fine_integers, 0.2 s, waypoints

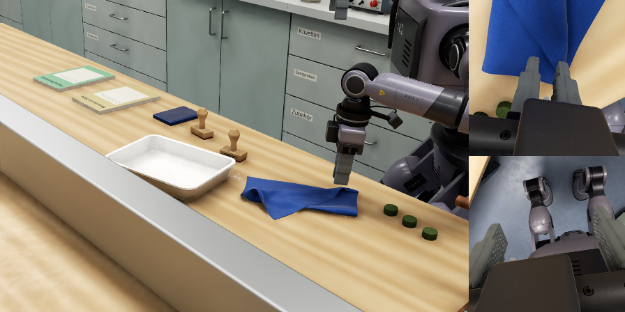R 335 65 323, 0 0 -100, 0 -100 0, 94. L 347 436 54, 6 -1 -100, -5 -100 1, 18. Camera 561 1562 610, 1 -91 -42, -100 -3 4
33503,6519,32266,31413,2,13,9400,34722,43633,5397,31286,-799,1009,1801

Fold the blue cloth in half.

33513,6531,32241,31415,-7,5,9400,36320,44668,5664,31346,490,1149,2101
